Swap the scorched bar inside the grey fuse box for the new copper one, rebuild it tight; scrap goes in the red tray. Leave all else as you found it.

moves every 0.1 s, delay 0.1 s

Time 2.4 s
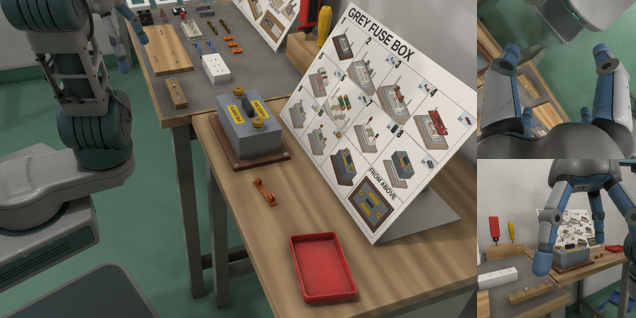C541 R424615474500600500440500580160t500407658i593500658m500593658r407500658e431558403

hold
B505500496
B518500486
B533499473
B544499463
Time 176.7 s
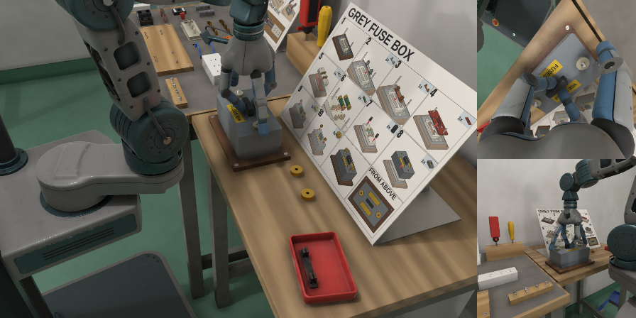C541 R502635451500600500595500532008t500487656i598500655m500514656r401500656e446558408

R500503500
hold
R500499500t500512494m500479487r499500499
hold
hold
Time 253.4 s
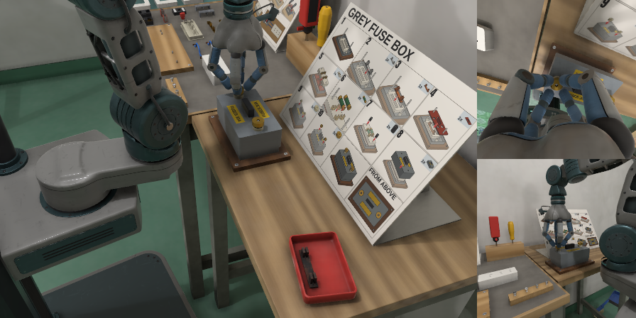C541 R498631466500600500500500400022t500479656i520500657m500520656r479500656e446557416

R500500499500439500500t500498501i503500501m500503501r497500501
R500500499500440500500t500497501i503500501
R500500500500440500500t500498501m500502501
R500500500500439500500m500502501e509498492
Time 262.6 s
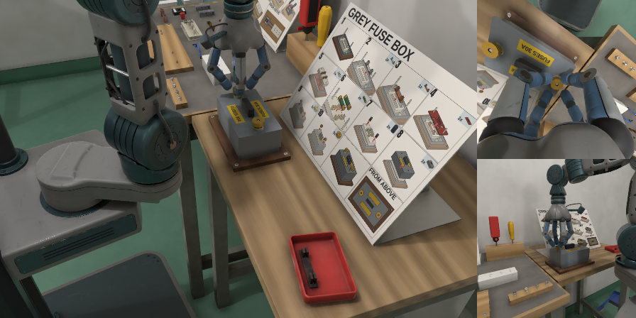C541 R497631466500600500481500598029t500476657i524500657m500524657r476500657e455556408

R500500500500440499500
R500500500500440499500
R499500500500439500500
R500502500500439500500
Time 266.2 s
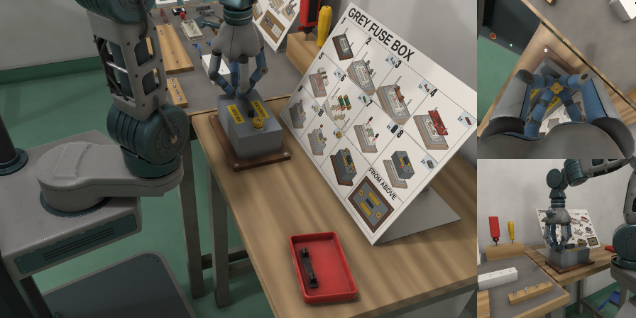C541 R497634466500600500600500510017t500482655i518500656m500518656r482500657e453557411

R500498499500536500500
R500498499500536500500e499500501
R500498499500536500500t500522487i464500472m500463471r537500471
R500498499500535500500t500519489i467500476m500466475r534500475
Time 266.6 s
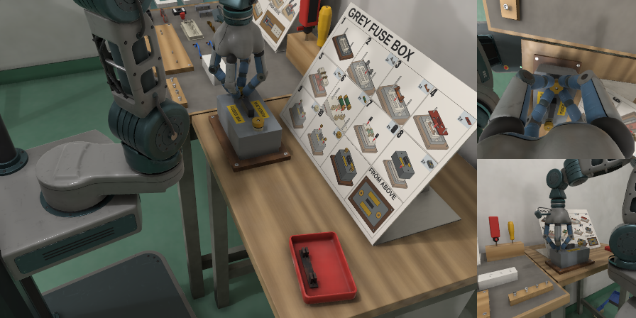C541 R498634466500600500591500459017t500482655i518500656m500518656r482500657e452557411

R500498499500535500500t500522487i464500472m500463471r537500471
R500498499500536500500m500463472
R500498499500536500500
R500498499500536500500
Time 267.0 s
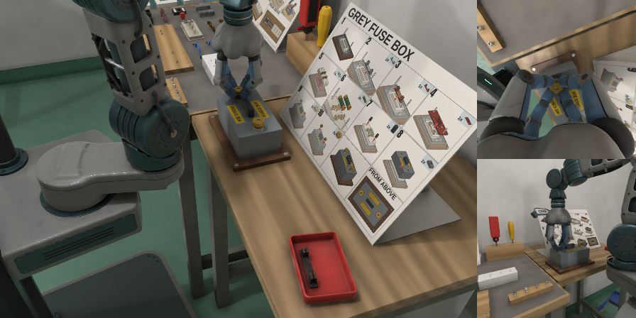C541 R498634466500600500559500419017t500482655i518500656m500518656r482500656e450557413

R500498500500536500500
R500498500500536500500
R500498500500536500500e497501502
R500498500500536500500
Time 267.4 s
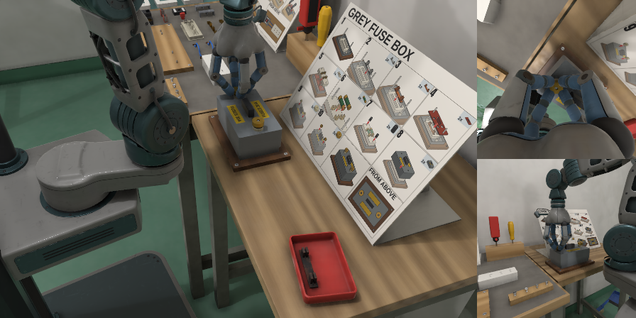C541 R498634466500600500511500401017t500482655i518500656m500518656r482500656e448557415

R500498500500536500500
R500498500500535500500
R500498500500523500500
hold
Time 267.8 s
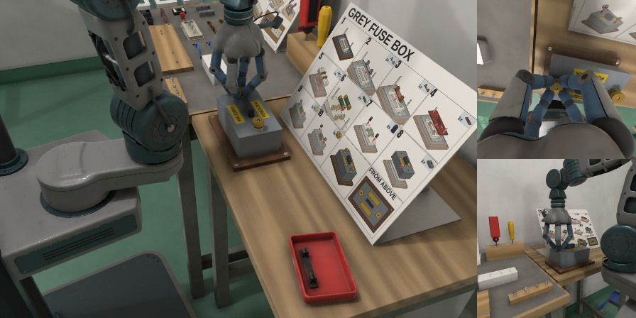C541 R497634466499600500464500407017t500482655i518500656m500518656r482500656e446558417

hold
R500500500500499500500
hold
hold
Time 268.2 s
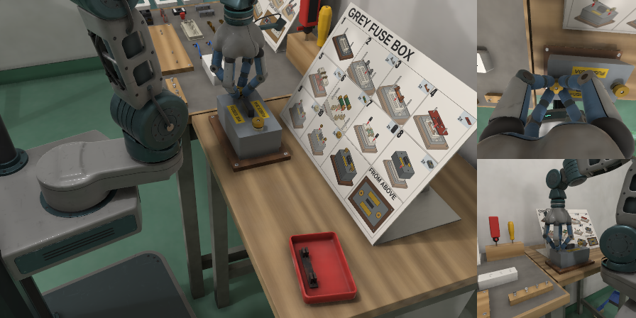C541 R497634466499600500463500407017t500482655i518500656m500518656r482500656e446558417

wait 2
R500499500t500511494i480500488m500480488r521500488
Rt500501500i499500500m500501500r499500500
Rt500498500i502500500m500502500r498500500
R500499500t500498500i502500500m500502500r498500500
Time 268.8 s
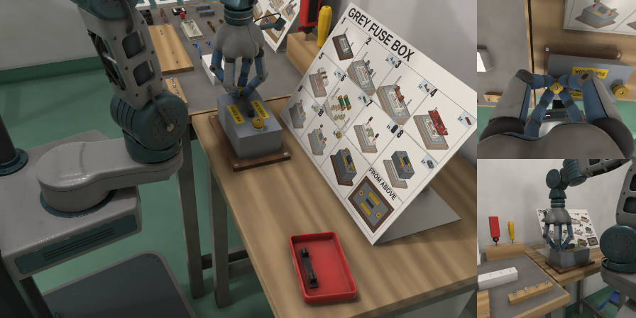C541 R498634466499600500463500407020t500481656i519500657m500520657r480500657e446558417

hold
hold
hold
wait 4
R500493500t500487501i513500500m500513500r487500500
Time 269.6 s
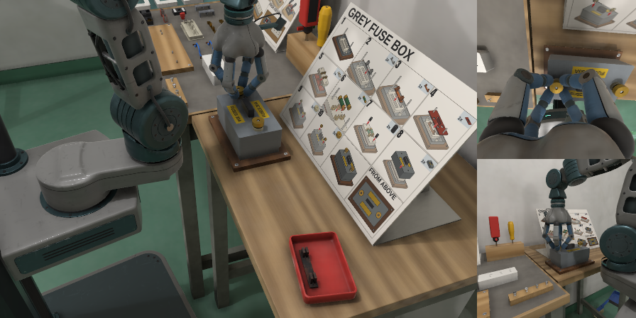C541 R498634466499600500462500407023t500479656i521500656m500521657r479500657e446558417

R500484500500498500500t500474502i526500501m500526501r474500501
R499474499500490500500t500463502i537500501m500537501r464500501
R498468499500479500500t500473500r471500500
R497466498500468500500
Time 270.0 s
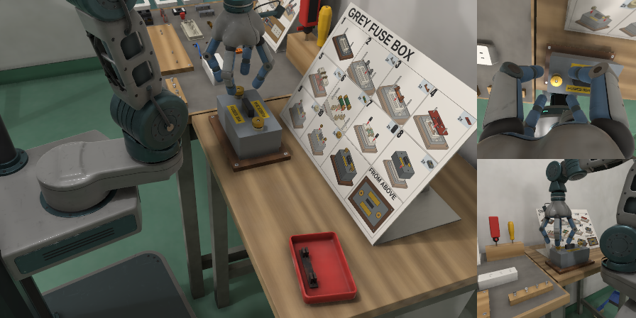C541 R497624466500600500477500403088t500445658i552500658m500552658r448500658e446558415

R497468497500462500500
R498473497500464500500t500498500i503500500
R498478498500470500500
R498484499499479501500
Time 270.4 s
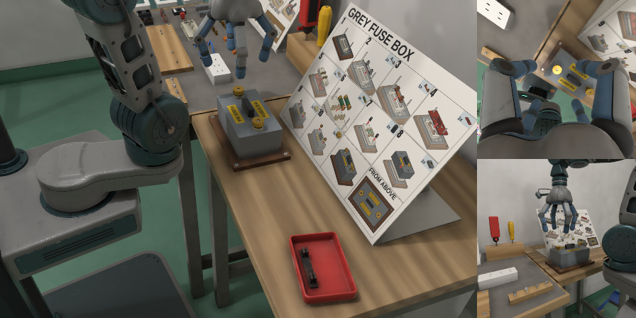C541 R496612465500600500526500404100t500440657i559500658m500559658r440500657e446558413

R499490500500486501500
R500496501500493501500
R500498500
hold
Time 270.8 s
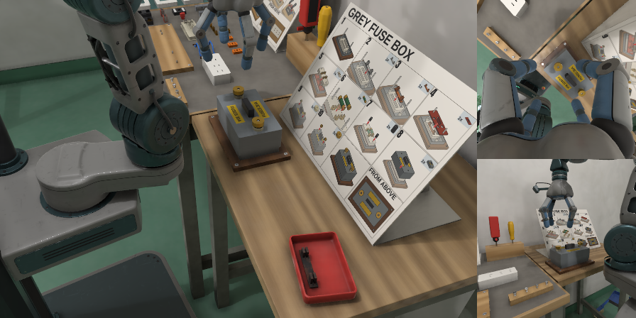C541 R496609465499600500539500408100t500440657i559500658m500559658r440500657e448558413

hold
hold
hold
hold
